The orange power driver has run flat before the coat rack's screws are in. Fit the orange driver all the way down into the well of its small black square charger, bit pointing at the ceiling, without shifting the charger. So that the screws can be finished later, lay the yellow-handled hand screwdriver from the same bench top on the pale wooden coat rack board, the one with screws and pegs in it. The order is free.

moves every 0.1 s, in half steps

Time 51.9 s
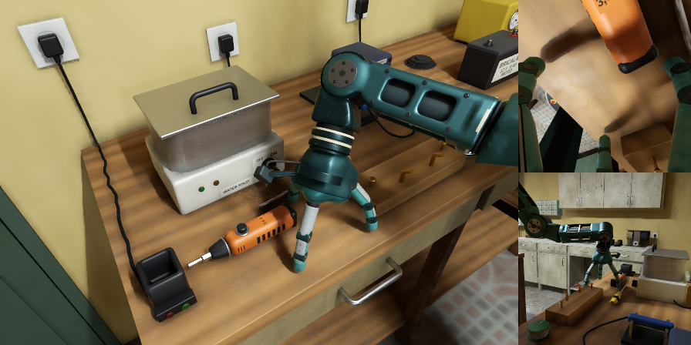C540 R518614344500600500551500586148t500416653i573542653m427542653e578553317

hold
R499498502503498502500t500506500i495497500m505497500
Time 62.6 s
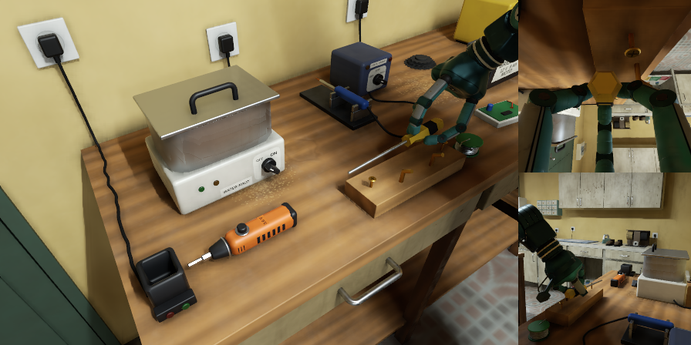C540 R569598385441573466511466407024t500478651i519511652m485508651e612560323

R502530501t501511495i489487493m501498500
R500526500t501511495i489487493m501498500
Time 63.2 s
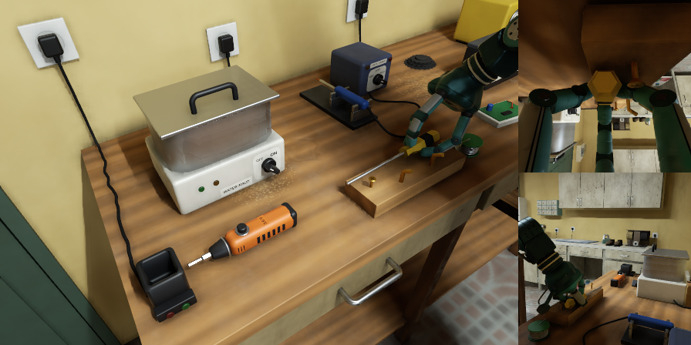C540 R569605385441573466511466407024t500478651i519511652m485508650e612560323

Rt501511495i489487493m501498500
Rt501511495i489487493m501498500
Rt501511495i489487493m501498499
R500500500500500500500t501511495i489487493m501498499
Rt501511495i489487493m501498500
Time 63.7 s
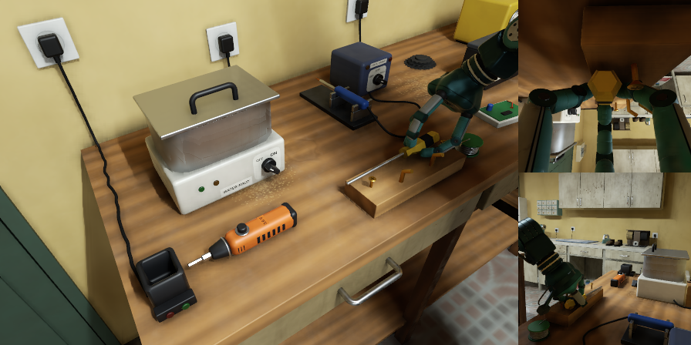C540 R569606385441573466511466407024t500478651i519511652m485509650e612560323

Rt500508497i491491495m501498500
Rt500503499i497497499m500499500
Rt500499500i501500500m499500500
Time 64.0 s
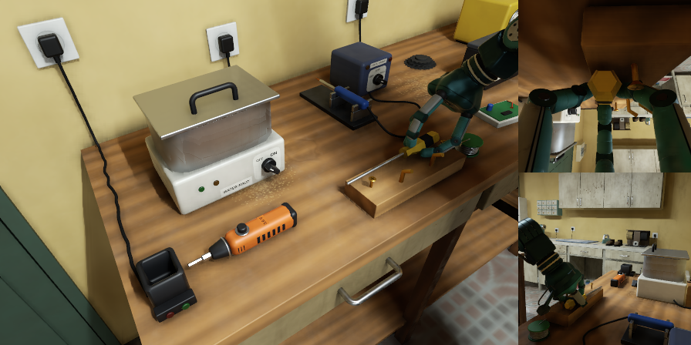C540 R569606385441573466511466407025t500478652i519511652m485509651e612560323

Rt500499500m499501500
Rt500498500i501501500m498501500
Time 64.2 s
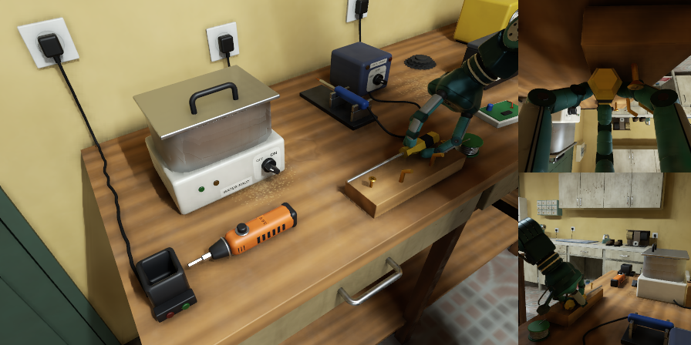C540 R569606385441573466511466407027t500476652i521512652m485509651e612560323

Rt500498500i502501500m497502500
Rt500496499i503502499m496502500
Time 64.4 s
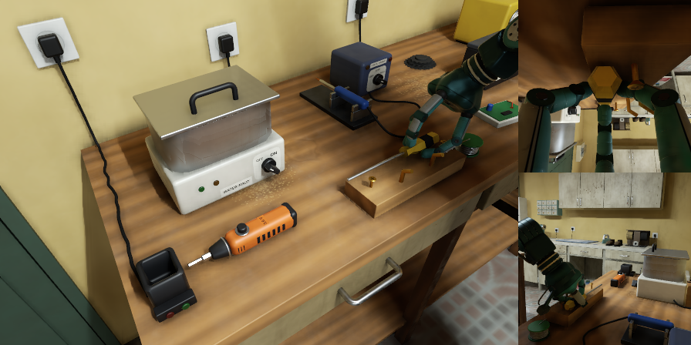C540 R569606385441573466511466407029t500475652i521512652m483510651e612560323

hold
Rt500499500i502501500
